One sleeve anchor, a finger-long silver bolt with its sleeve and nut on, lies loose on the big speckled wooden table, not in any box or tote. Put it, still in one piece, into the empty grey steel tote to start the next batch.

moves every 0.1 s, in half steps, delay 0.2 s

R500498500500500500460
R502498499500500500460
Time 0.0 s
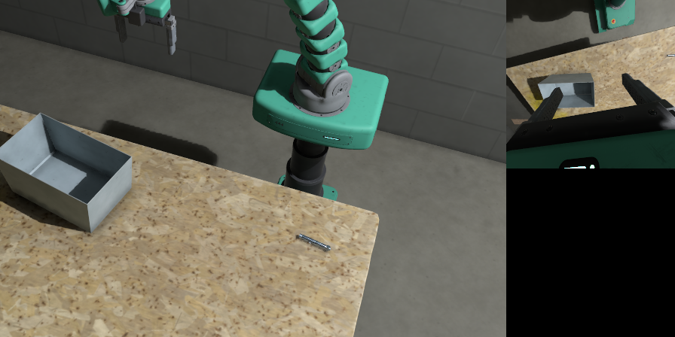C550 R453714517500600500595500468110e507654543

R505500497500498500460
R512500492500496500469
R517502486500492500500
R523502480500490500500
R528504477500488500500
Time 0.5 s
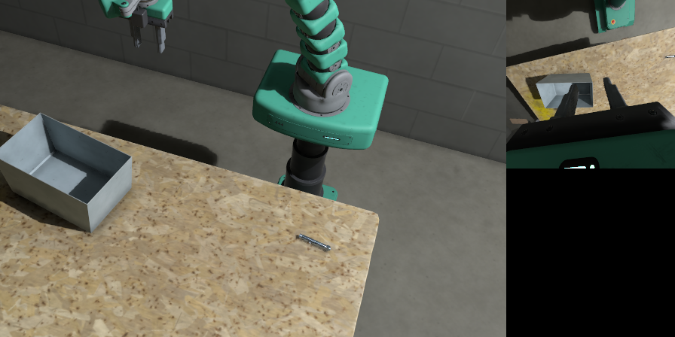C550 R455715516500600500595500470047e508654543

R534506472500486500500
R539506469500484500500
R546508464500482500500
R548510461497480499500
R555514456499476498500
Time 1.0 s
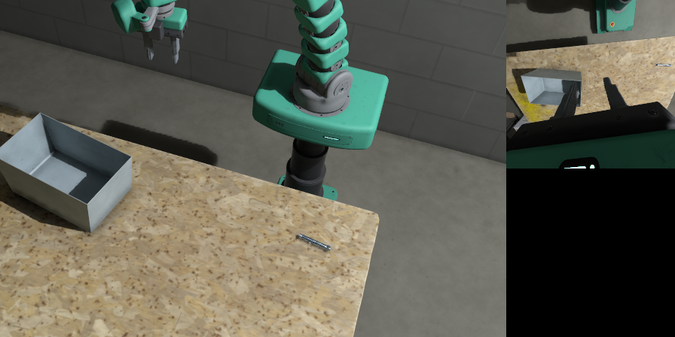C550 R464717508500600501599500483047e514652540

R561518454500476500500
R566520451500476500500
R569522452499474498500
R569526449499472498500
R574528448499472498500
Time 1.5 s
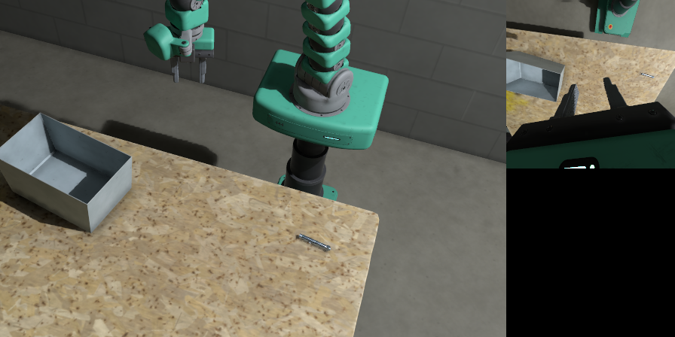C550 R480722496499600501600500505047e524651536

R575532447499472498500
R578532448499470498500
R579536449499470498500
R576536449497470499500
R575538447497470499500
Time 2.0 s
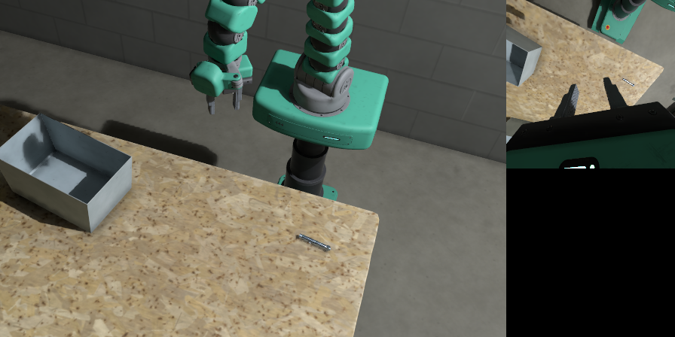C550 R501732483500600501595500532047e536652529

R578542451499472498500
R575546450499472498500
R575548450499470498500
R573550454497472499500e538522460
R570554458497474499500
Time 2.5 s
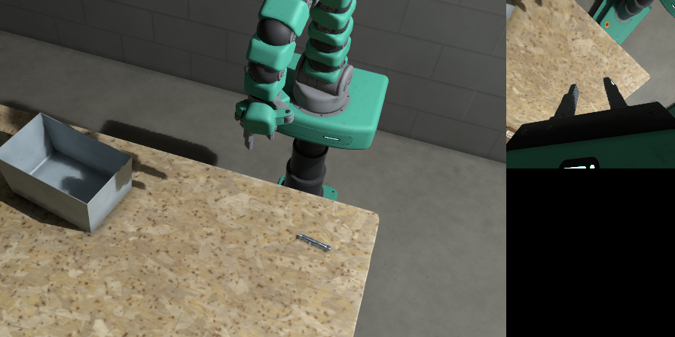C550 R521744469500600501582500557047e546656520

R569558463499474498500
R565558461499474498500
R562560466499476498500
R558564468497478499500
R553564472497480499500
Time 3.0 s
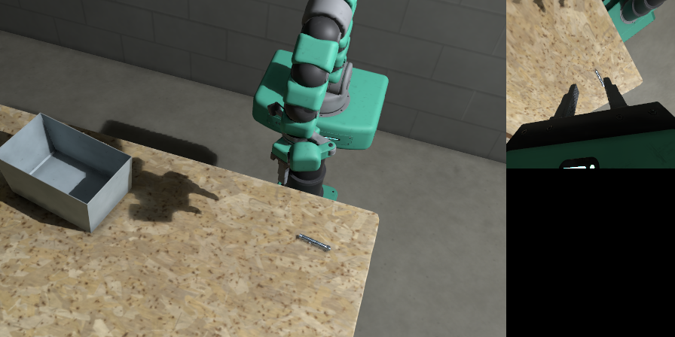C550 R540760459500600501566499575047e556663509

R548562478499482498500
R540562478499484498500
R534560482497486499500
R529558486497488499500
R522554490499490498500
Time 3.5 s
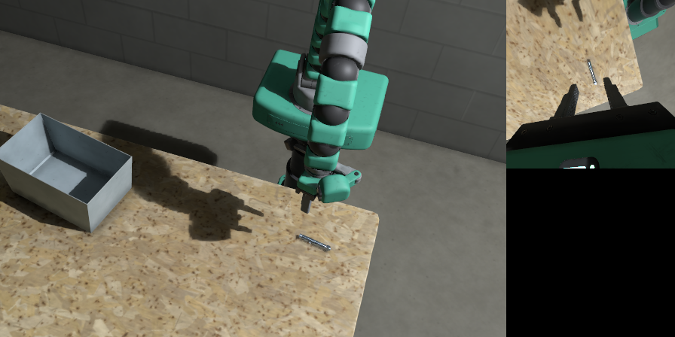C550 R553777453500600501552499585047e562672499

R515550490499492498500
R510546493
R506540498
R503530498
R501520497
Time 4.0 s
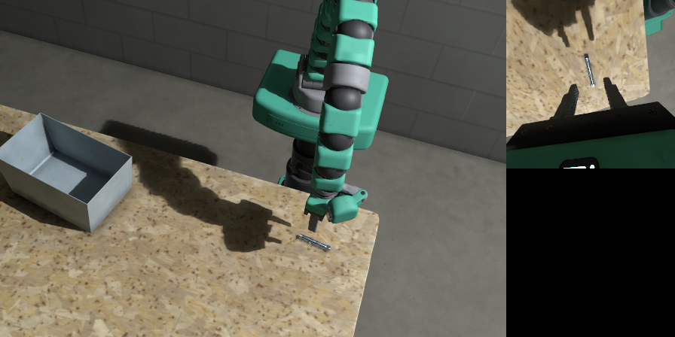C550 R557792450500600501546499589047e564681491

R500510500498498501500
R499504503
hold
hold
R500496500
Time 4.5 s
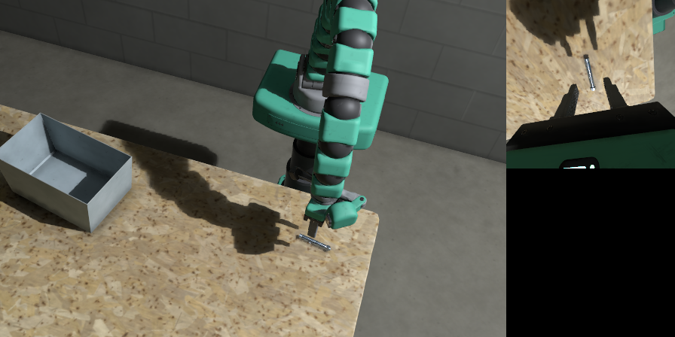C550 R558797450500600500545500589047e564684488

hold
hold
R500494500
hold
hold
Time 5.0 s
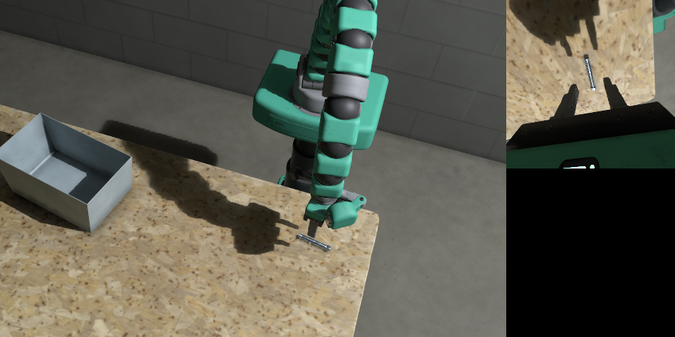C550 R558796450500600500545500589047e564684488

hold
R501502502
R501508502
R502514499500502500500
R503518498
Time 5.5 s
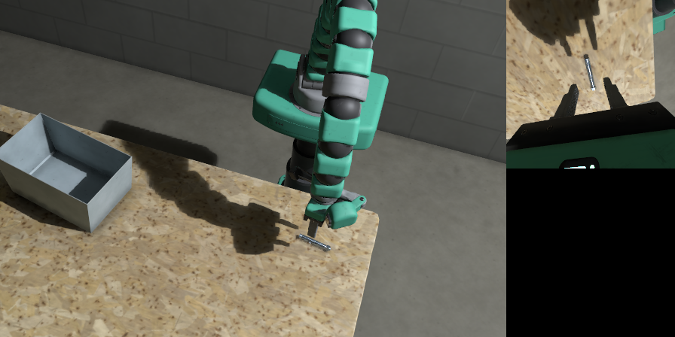C550 R558797450500600500545500589047e564684488

R505522497
R505526497
R503530498
R504532499
R504530502500502500500
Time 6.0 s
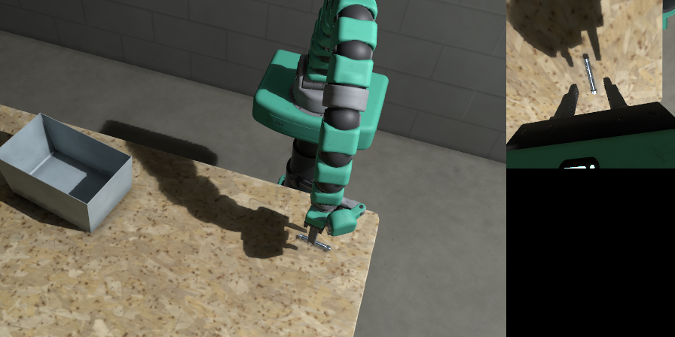C550 R559803449500600500546500589047e564688485

R503528501
R500522500
R500520500
R501514502
R501510502
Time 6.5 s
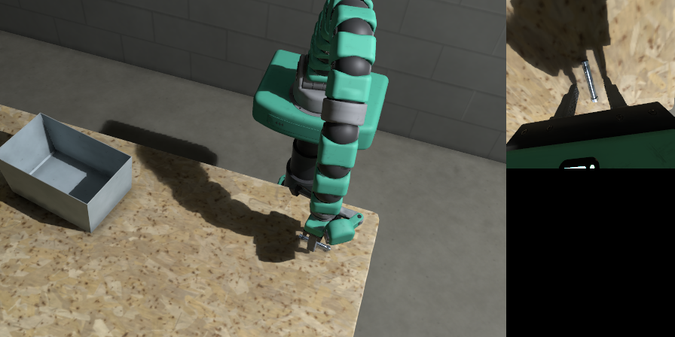C550 R559811448500600500547500588047e564694481

hold
hold
hold
hold
hold
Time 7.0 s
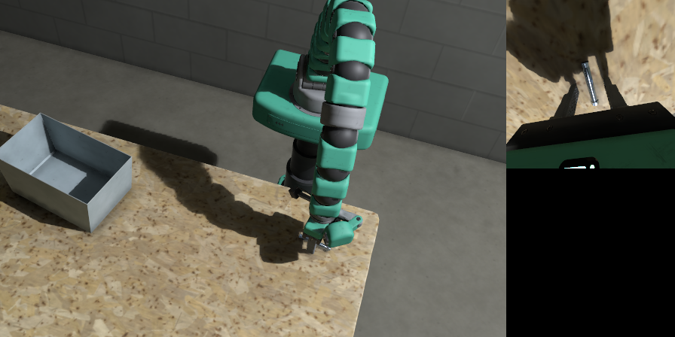C550 R559813448500600500547500588047e564696480

R501500502
hold
R501498502
hold
hold
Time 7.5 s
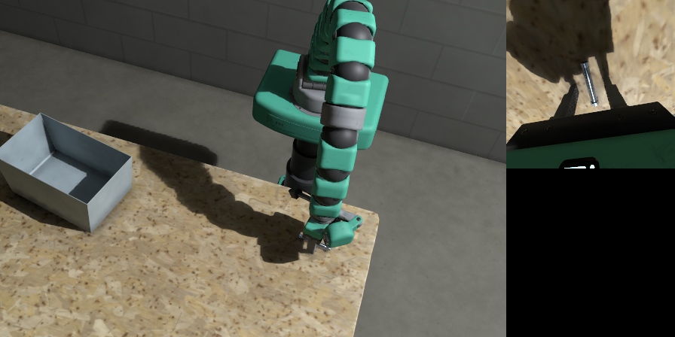C550 R559814449500600500547500588047e564696480

R501498502500500500460
R501498502500500500460
R501498502500500500460
R498496501500500500479
hold
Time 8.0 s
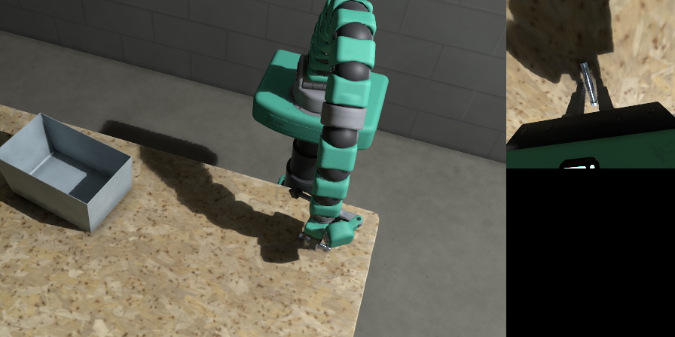C550 R559814449500600500547500588012e564696480

hold
R501498502
hold
hold
hold
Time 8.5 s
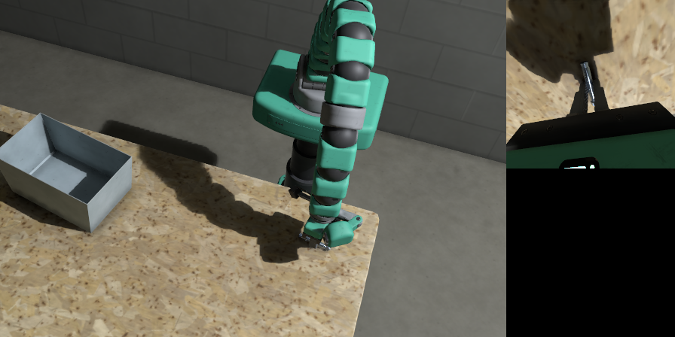C550 R559814449500600500547500588012e564696480

R500490500e504492499
R500476500e504478499
R501460502e503464501
R501448502e501454504
R501446502e501452504
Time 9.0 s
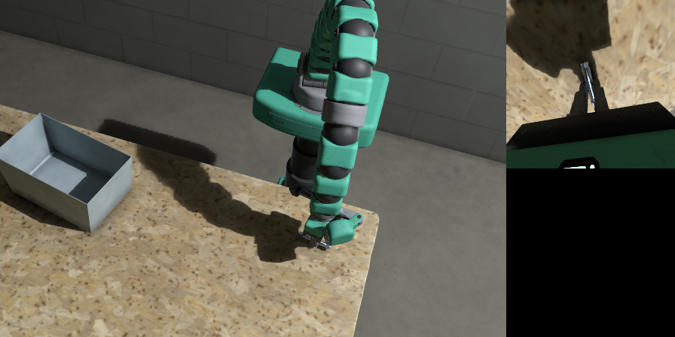C550 R559810449500600500547500588012e565694480

R500452500e500456500
R500454500e500458500
R500458500e500460500
R501456502e500460500
R501456502e500458500
